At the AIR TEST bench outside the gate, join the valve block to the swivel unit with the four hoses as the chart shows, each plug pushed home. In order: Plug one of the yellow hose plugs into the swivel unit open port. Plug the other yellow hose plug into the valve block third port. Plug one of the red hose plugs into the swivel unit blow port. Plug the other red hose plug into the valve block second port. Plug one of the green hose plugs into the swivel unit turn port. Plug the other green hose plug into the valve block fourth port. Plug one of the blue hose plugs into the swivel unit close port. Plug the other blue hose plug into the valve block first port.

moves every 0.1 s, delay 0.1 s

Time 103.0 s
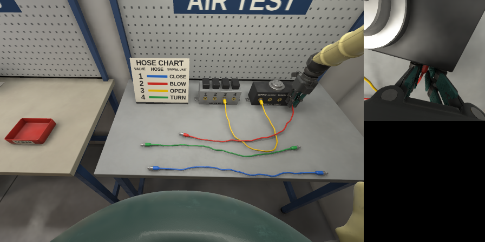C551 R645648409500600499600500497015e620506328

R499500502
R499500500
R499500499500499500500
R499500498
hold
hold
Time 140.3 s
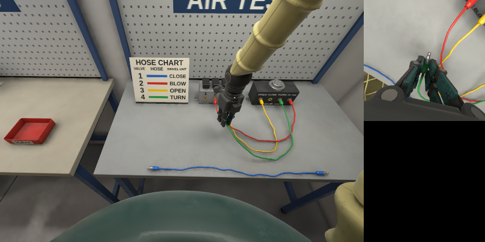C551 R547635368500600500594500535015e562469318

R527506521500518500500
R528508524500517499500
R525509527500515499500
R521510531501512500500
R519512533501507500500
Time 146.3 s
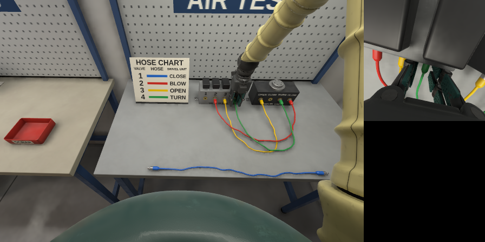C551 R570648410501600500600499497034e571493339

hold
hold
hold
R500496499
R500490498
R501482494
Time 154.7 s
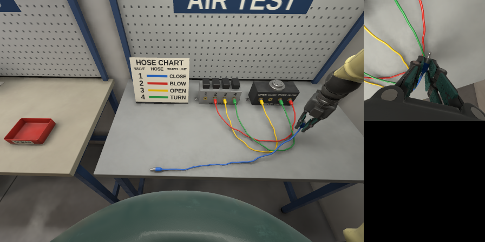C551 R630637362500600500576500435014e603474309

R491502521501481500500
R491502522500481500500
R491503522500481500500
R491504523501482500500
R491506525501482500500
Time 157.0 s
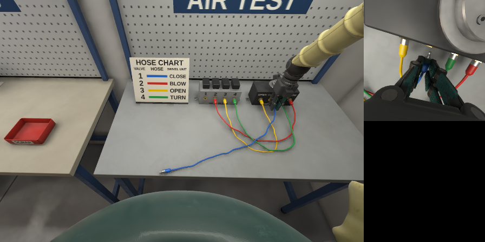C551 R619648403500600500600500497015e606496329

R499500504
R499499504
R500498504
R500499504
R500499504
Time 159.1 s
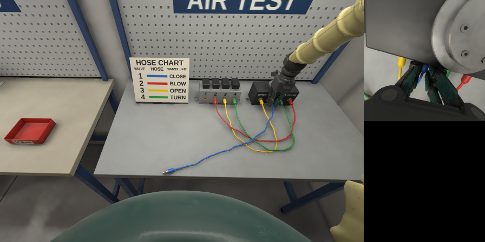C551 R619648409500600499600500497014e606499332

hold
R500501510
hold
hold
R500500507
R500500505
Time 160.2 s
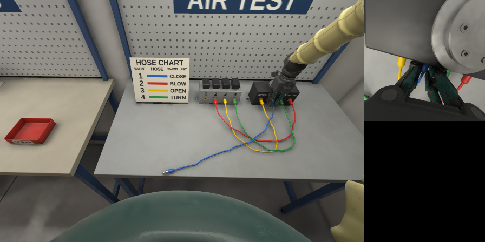C551 R619648409500600501600500497014e605499331

hold
hold
R500500500
R500500501499500500520
hold
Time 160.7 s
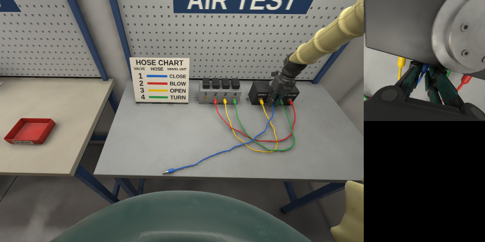C551 R619648409500600501600500497014e606499331

hold
hold
R499499500
hold
hold
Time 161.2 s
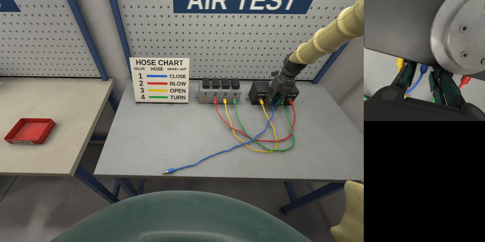C551 R619648409500600500600500497035e606499332

hold
Re509502497
Re518504493
Re523505491
Re524507490
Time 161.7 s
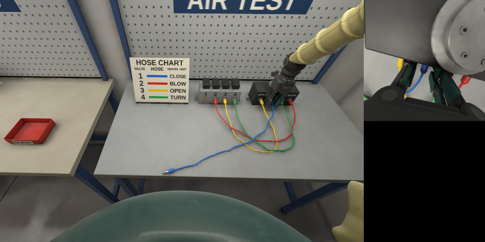C551 R619648409500600500600500497035e609500330

Re525508490
Re525509490
Re525510490
R499498499e521509490
R499494499
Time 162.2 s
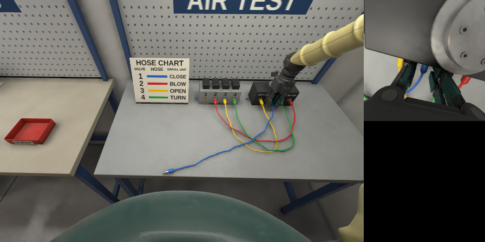C551 R619648409500600500600500497035e622504325

R498488497
R495479492
R490474485
R482473477e496473481
R473476471500498500500
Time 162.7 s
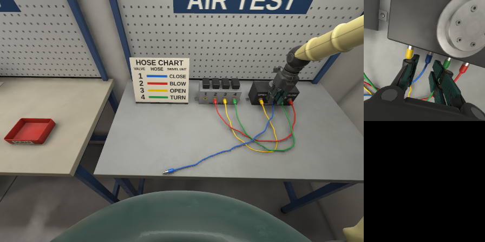C551 R616639404500600501600500497035e624499319

R465481468500494500500
R461486466499490500500
R459489467499486500500
R459492469499483500500e492484489
R460495471499482500500
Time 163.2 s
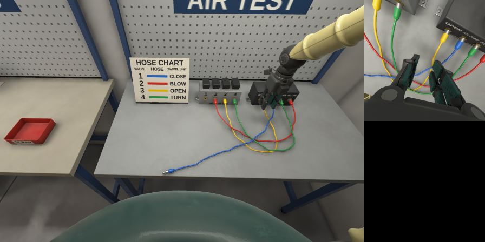C551 R597631387501600501599499514035e618484310

R462497473499482500500
R463497474499482500500
R464497476499481501500
R465497478499481501500e496495497
R467498479500482501500
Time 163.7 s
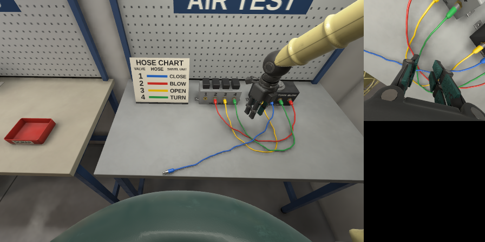C551 R577629373501600500588499547035e612477307

R468499479500482500500
R468499479499481500500e493497502
R467500480499481500500
R468501480500482501500
R469501479500482501500
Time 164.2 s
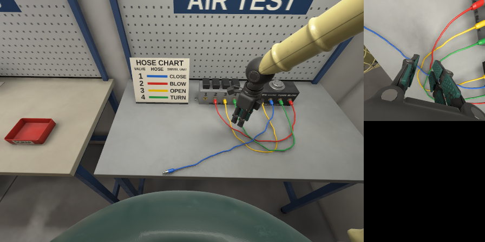C551 R559629362501600500567499574035e606474307

R469501480500482500500e491499505
R468501480499482500500
R468502480499482501500
R467502480500481501500
R465502479500481500500
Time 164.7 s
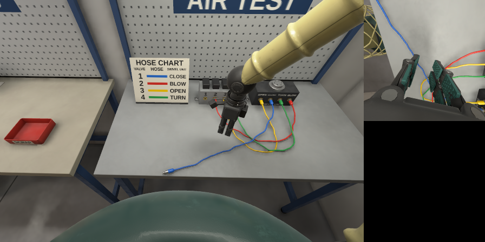C551 R542630351500600500538500592035e599473310

R464502478500482500500
R464503478499482501500
R464505478499482501500e477503512
R462507477500482501500
R459507475500482500500e464502513
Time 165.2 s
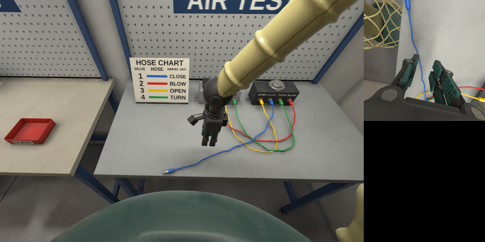C551 R523631340500600500504500600035e584472316

R457507474500482500500
R457511475499484501500
R458514476499486501500
R458515476500490501500
R461516478500494501500e444506505
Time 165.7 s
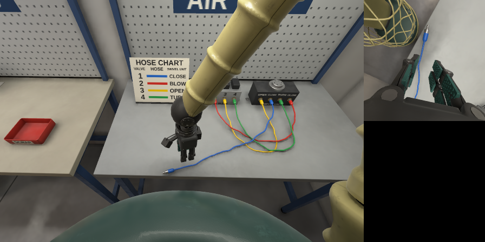C551 R503636328501600500476500597035e559473322

R470517483
R481517490
R490514495
R496509497
hold
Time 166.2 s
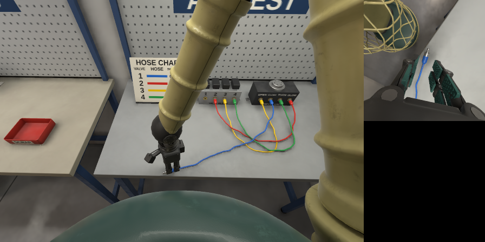C551 R489645319500600500471500596035e534476324

hold
hold
R500500500
hold
hold
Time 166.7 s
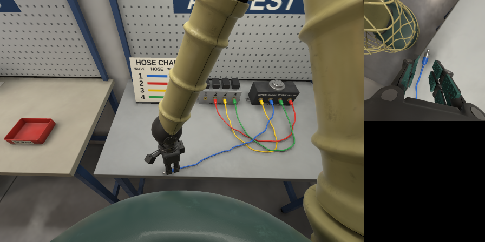C551 R489646319500600500471500596035e533476324

R500502500
R501505501
R501509501
R500513501e484507503
R500516502
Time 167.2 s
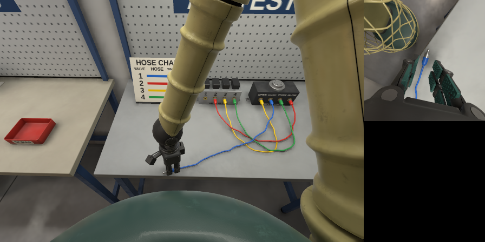C551 R489649320500600500471500596035e530477324

R501518502e484513508
R501517501e494516513
R501515500e503517516
R501510500e508514515
R500505500e509510511
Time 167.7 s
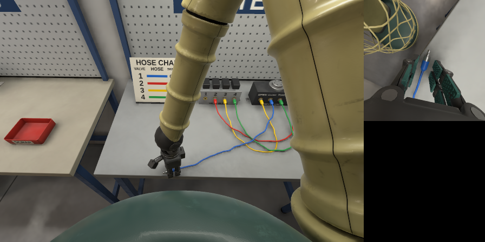C551 R489658320500600500471500596035e525485330

R500502500
hold
R500500499500499499500
R500500499500499500490e501501501
R499500500500500500472
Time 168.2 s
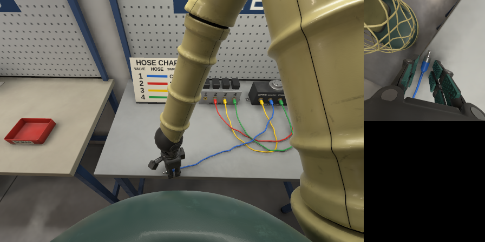C551 R489659320501600500471500596035e527487332

R500500500
hold
hold
hold
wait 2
R500498500
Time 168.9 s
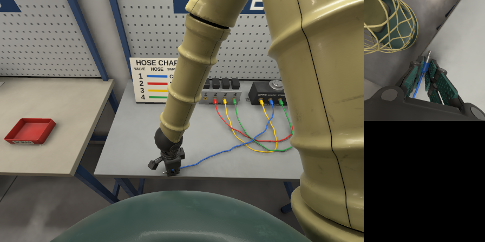C551 R489659320500600500471500596014e527488333

R500494501
R502487503
R505482506500501500500
R510479511500506500500
R514479517500512500500e543490498
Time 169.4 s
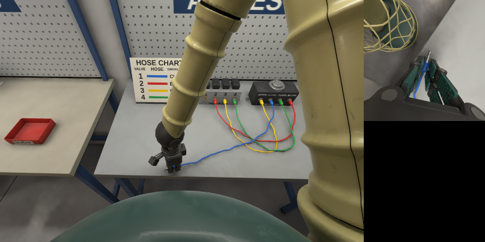C551 R491653322500600500472500596014e533484331

R517482522500516500500
R519485524500518500500
R517489523500518500500
R516491522500518500500
R514494521500518499500
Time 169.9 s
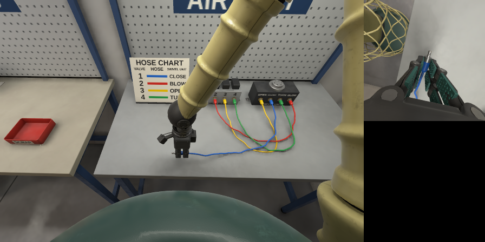C551 R500644334500600500503500600014e554480329

R514496520500518499500
R514497519500519500500e512499498
R513497519501519500500e512499498
R512497519501519499500
R511498519500518499500
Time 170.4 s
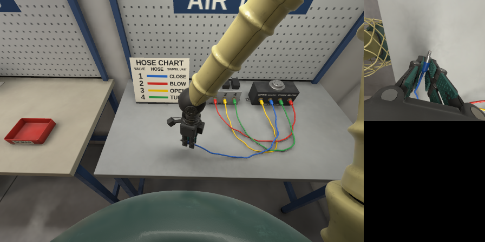C551 R508642345500600500537500593014e562479328

R511499520500518500500
R512500519500518500500
R511500519501518500500
R510501519501519500500
R510501520501519500500
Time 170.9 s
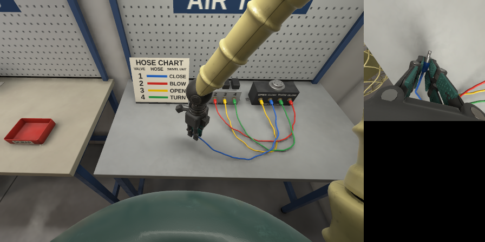C551 R513642354500600500564500577014e566479328

R511501520500518499500
R511501520500518500500e507505504
R510501521500519500500
R510501522500519500500
R510501523500518500500
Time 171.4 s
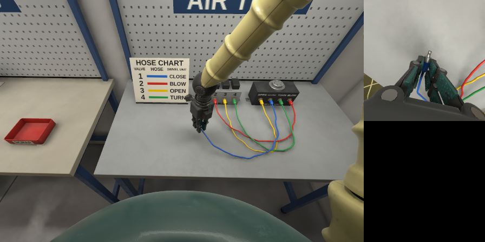C551 R519643366500600500588500547014e568481330

R510501525501518500500
R511502526501518500500
R510503528500518499500
R510504530500518499500
R510505534501517500500e504514510
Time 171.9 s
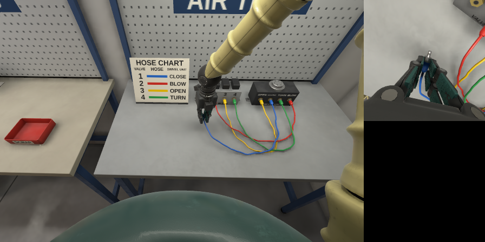C551 R525644380500600499599500515014e569484333

R510505536501514500500
R509506536501508500500
R506506534501503500500
R503505528
R502503522
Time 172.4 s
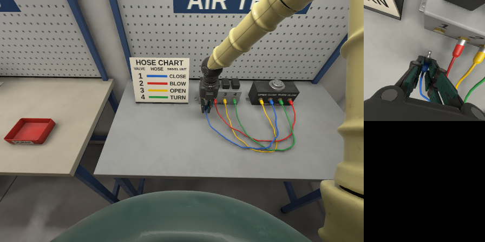C551 R530647399500600500600500498014e572493339

R502501515
R501501509
R500500504
hold
hold
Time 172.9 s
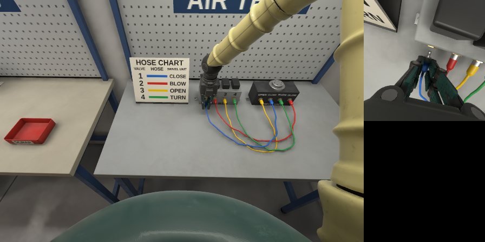C551 R531648405500600500600500498014e573497341

hold
R501501501
R501501503499500500500
R501501504
R500500504
R500500504
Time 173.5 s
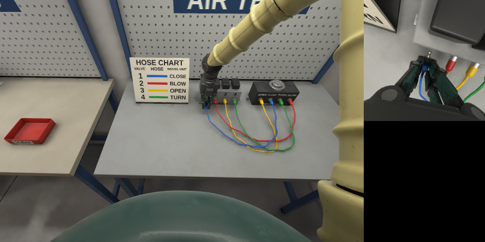C551 R531648406500600500600500498014e573498342

R500500503
R500500503
R500500503
R500500504
R500501504
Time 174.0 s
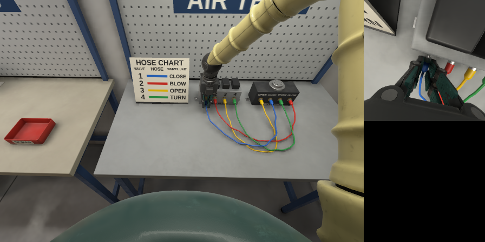C551 R531648408500600500600500498015e573499343

hold
hold
R500501502
hold
hold
R500501503
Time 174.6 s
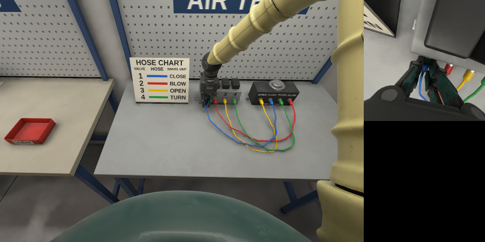C551 R531648409500600500600500498014e573499343

R500501505
R500501506
R499501507
R500501508501500500500e503504502
R500501509
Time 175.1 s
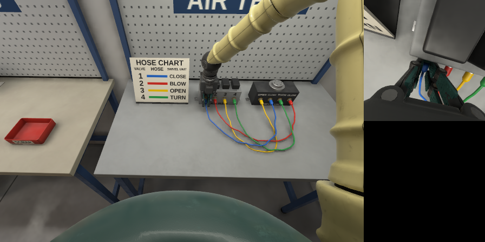C551 R531648410500600499600500498014e573500344

R500501509502500500500
R500501508
R500501509
R500501510
hold
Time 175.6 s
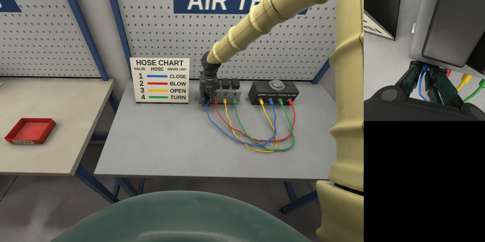C551 R531648411501600499600499498015e574501345

R500501510
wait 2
R500501507
R500501504
R500501502
R500501499
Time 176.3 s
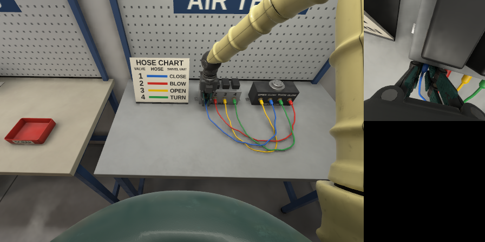C551 R531648411501600500600499498014e574501344

R500501498
R500500497500500500500
R500500497499500500500
hold
hold
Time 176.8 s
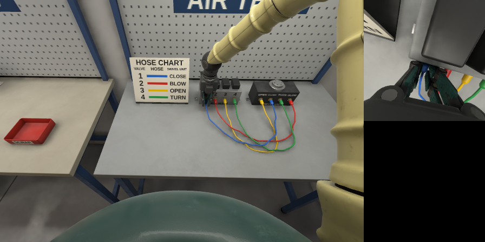C551 R531648410500600501600500498014e574500343

R500500499
R500500502499500500520
hold
hold
R499500500
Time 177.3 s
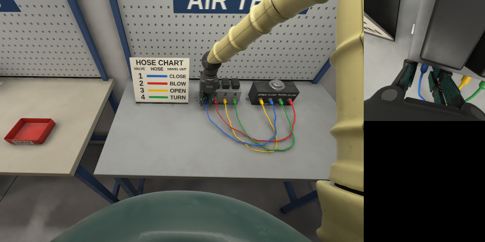C551 R531648411500600500600500498034e574501344

hold
hold
hold
R500497500
R500493499
R499486497
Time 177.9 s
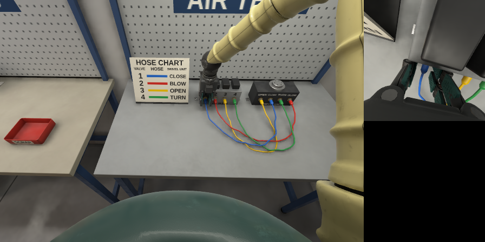C551 R531648411500600500600500498035e574501343

R499480495
R499474492
R499471488e508479484
R496471482
R493474477500500500515
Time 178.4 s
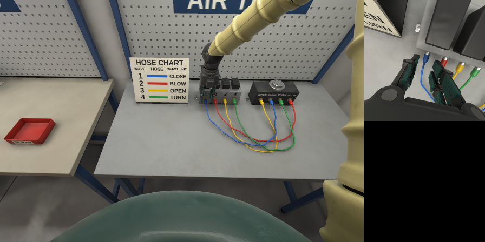C551 R531638409500600500600500498035e576492338

R489478474
R486482472499500500531
R484486471
R483490470499500500518e493484486
R481492470
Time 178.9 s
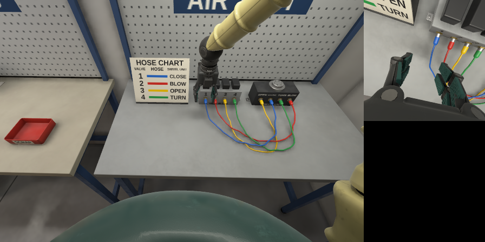C551 R525626394500600500600500498066e573480328

R480494472499500500520
R482496477
R486497483500500500521
R490499488
R494500493
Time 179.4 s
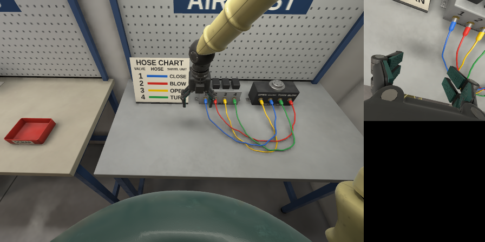C551 R515623380500600500600500498106e566473322

R497500497
hold
hold
hold
hold
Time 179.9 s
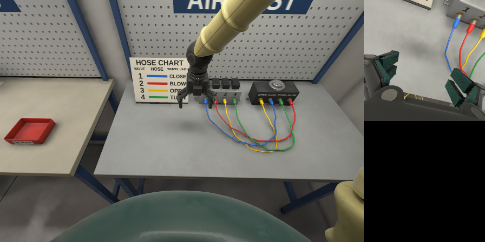C551 R514623378500600500600500498112e565472321

hold
hold
hold
hold
hold
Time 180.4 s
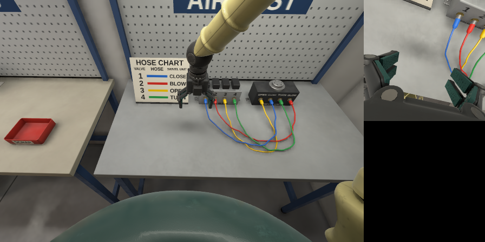C551 R514623379500600500600500498112e565473321

done
